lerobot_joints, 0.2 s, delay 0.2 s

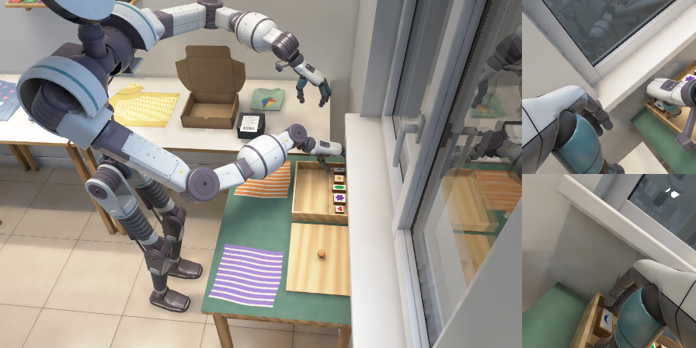R joints 55 -1 -68 64 -8 -57 67, 796 233 55, 32 2 -95, 94 12 32, 56, tips 21 18 153, 30 93 155, 6 94 155. L joints 56 71 -54 110 54 -59 38, 659 400 256, 1 1 -100, -100 6 -1, 60, tips 21 -18 153, 30 -98 155, 6 -98 155. Torso joints 563. Camera 837 -1026 1270, -20 68 -71, 97 23 -5
{"right_j1.pos": 54.8, "right_j2.pos": -1.5, "right_j3.pos": -68.4, "right_j4.pos": 63.7, "right_j5.pos": -8.1, "right_j6.pos": -57.3, "right_j7.pos": 67.4, "right_grip.pos": 47, "right_thumb_x.pos": 21.0, "right_thumb_y.pos": 17.7, "right_thumb_z.pos": 152.7, "right_index_x.pos": 29.9, "right_index_y.pos": 93.5, "right_index_z.pos": 155.1, "right_middle_x.pos": 5.7, "right_middle_y.pos": 93.8, "right_middle_z.pos": 154.5, "left_j1.pos": 56.1, "left_j2.pos": 70.5, "left_j3.pos": -54.3, "left_j4.pos": 109.8, "left_j5.pos": 54.2, "left_j6.pos": -58.9, "left_j7.pos": 37.5, "left_grip.pos": 51, "left_thumb_x.pos": 21.3, "left_thumb_y.pos": -17.8, "left_thumb_z.pos": 153.3, "left_index_x.pos": 30.2, "left_index_y.pos": -98.5, "left_index_z.pos": 154.7, "left_middle_x.pos": 6.0, "left_middle_y.pos": -98.2, "left_middle_z.pos": 154.8, "t1.pos": 563.0}

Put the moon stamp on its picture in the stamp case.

{"right_j1.pos": 54.7, "right_j2.pos": -1.3, "right_j3.pos": -68.4, "right_j4.pos": 64.5, "right_j5.pos": -8.4, "right_j6.pos": -57.6, "right_j7.pos": 67.5, "right_grip.pos": 44, "right_thumb_x.pos": 21.1, "right_thumb_y.pos": 20.9, "right_thumb_z.pos": 153.2, "right_index_x.pos": 29.8, "right_index_y.pos": 93.5, "right_index_z.pos": 155.0, "right_middle_x.pos": 5.7, "right_middle_y.pos": 94.4, "right_middle_z.pos": 154.5, "left_j1.pos": 56.1, "left_j2.pos": 70.5, "left_j3.pos": -54.3, "left_j4.pos": 109.8, "left_j5.pos": 54.2, "left_j6.pos": -58.9, "left_j7.pos": 37.5, "left_grip.pos": 51, "left_thumb_x.pos": 21.2, "left_thumb_y.pos": -17.9, "left_thumb_z.pos": 153.3, "left_index_x.pos": 30.2, "left_index_y.pos": -98.0, "left_index_z.pos": 154.7, "left_middle_x.pos": 6.0, "left_middle_y.pos": -97.6, "left_middle_z.pos": 154.7, "t1.pos": 563.1}
